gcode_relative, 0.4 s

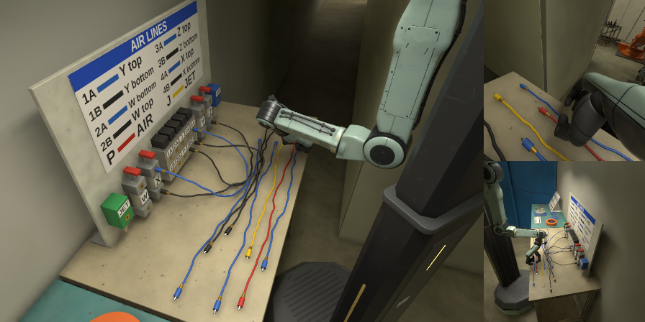R 392 -19 46, 39 -20 -90, -52 -85 -4, 10, tips 22 36 129, 23 77 131, 8 52 89, -14 48 80. Base. Camera -316 602 762, 66 -36 -66, -48 -88 0

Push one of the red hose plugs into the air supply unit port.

G91 G1 X-2.8 Y-3.4 Z-1.5 A0.0 B-0.2 C-0.6 S9.8
